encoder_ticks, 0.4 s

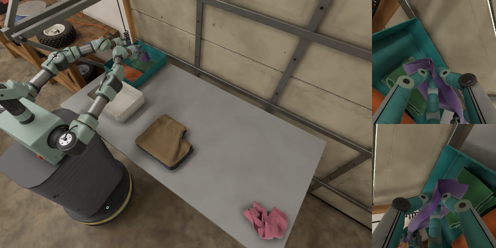R joints 99 -3 -111 36 -129 49 56, 848 -17 1005, 86 2 -51, -51 15 -85, 0, tips 0 -11 148, 5 5 147, -4 5 148. L joints 97 10 -102 40 -122 42 29, 867 110 1006, 85 -11 -51, 51 -7 86, 0, tips 0 12 148, 5 -5 148, -4 -5 148. Torso joints 270. Base. Camera -105 -918 1959, 49 28 -83, 49 -87 0
3175,2010,790,2463,575,2609,2690,0,0,-11,148,5,5,147,-4,5,148,3149,2156,893,2503,659,2521,2379,0,0,12,148,5,-5,148,-4,-5,148,270,0,0,2048

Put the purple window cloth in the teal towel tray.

3136,1989,786,2403,537,2546,2731,0,0,2,142,-7,-5,139,8,-4,139,3112,2138,903,2451,628,2443,2416,1,0,-2,142,-9,5,139,11,6,138,270,0,0,2048
